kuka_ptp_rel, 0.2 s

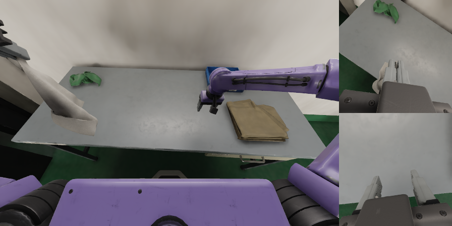R joints 134 42 41 117 -52 -71 78, 462 -189 963, 9 0 -100, -1 -100 0, 60. L joints 119 79 115 118 -29 -153 117, 407 395 1288, 57 23 -79, 37 -93 0, 5. Torso joints 750. Base. Head 0 57. Camera 117 0 1453, 54 0 -84, 0 -100 0

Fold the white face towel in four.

R: PTP_REL {A1 0.72, A2 0.22, A3 -0.13, A4 0.94, A5 -0.19, A6 0.00, A7 0.63}
L: PTP_REL {A1 0.59, A2 0.60, A3 0.02, A4 0.50, A5 0.83, A6 -0.41, A7 0.36}
L: GRIP(6.6)
SET_base({forward 0.3, left 0.0, turn_left -0.05})
